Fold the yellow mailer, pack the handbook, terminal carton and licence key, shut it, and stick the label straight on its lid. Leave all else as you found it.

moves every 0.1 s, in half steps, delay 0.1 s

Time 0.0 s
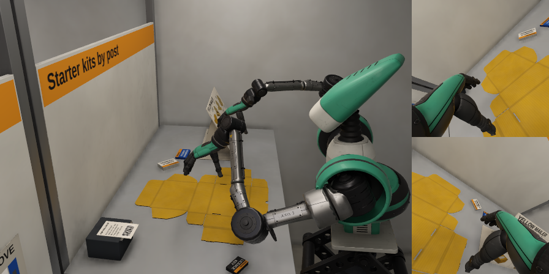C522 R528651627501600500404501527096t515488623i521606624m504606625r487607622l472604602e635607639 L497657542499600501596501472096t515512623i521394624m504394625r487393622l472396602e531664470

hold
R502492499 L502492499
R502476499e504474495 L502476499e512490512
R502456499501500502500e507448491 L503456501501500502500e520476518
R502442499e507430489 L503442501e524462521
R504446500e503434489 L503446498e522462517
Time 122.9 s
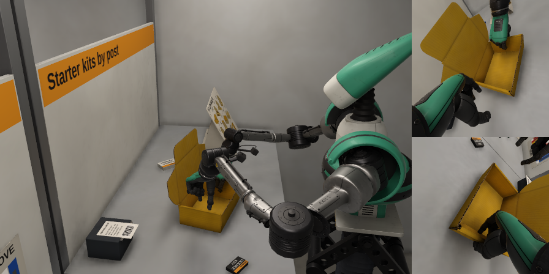C522 R515693577497595531455526415007t516531623i515562624m506545565r490542558l478541553e599657620 L498667509503600493552492415032t515486624i515421626m506457575r490460566l478461560e546628418

R500502504
R502502503t504531486i505474488m500500499r500501499 L500498500
R501502502
R501502502t504531485i504479490l500501499
Rt504532485r500500499 L500500500
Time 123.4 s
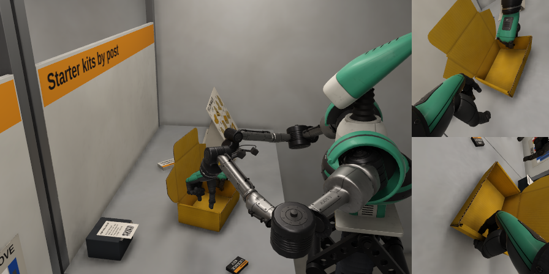C522 R516693577497595531455527415000t516536623i517554622m506545564r490543557l478541552e599656620 L498666509505600493557491418032t515486624i515421626m506457575r490460566l478461560e546628417

Rt504533484i504477489m500500499
Rt505533483i505476488
hold
hold
R501500506486498504500t504530486i504478489m500499499r500501499l500500499
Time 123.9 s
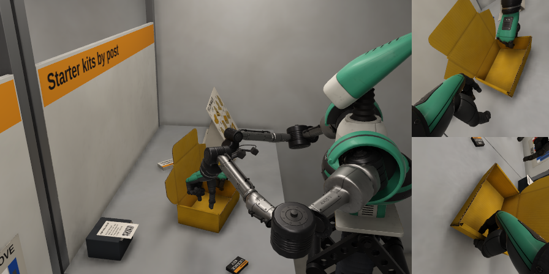C522 R516693577497595531455527415000t516536623i517555623m506546564r490542557l478542552e599656620 L498666509505600493557491418032t515486624i515421626m506457575r490460566l478461560e546628417

R502498508473496509500t503522491i503486494e536502521
R503494510464496514500t502517494i501491497
R503494510463496515500t502513496i500495498
R503492510463496515500t500509497i499498499
R502492508462498514500t500506498i500501500
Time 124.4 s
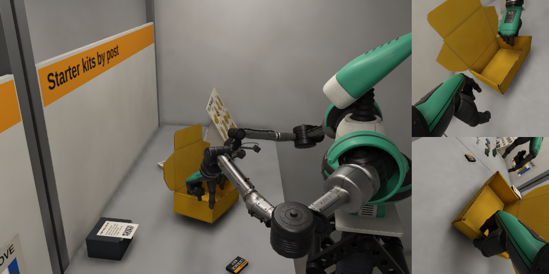C522 R516692578486599504457498410000t518536623i516557624m506546562r490543556l478542551e609658625 L498666509505600493557491418032t515486624i515421626m506457575r490460566l478461560e546628417

R502492508462498514500t499504499i500501500
R502494508464496514500t499506498i500498499
R502500508470498513500t499509497i501493498l501500500
R501506506477498509500t499512496i501491497
R501512502t500514495i502490497
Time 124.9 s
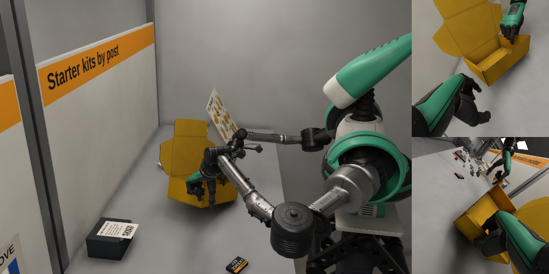C522 R516691579476594477461469413000t517536623i516557624m507545562r490543556l478542551e616662624 L498666509505600493557491418032t515486624i515421626m506457575r490460566l478461560e546628417

R502518499i501492497
R501514497t500514495i501491497
Rt500512496i501493498
Rt500511496i501494498
Rt500510497i501495499
Rt500508498i500496499
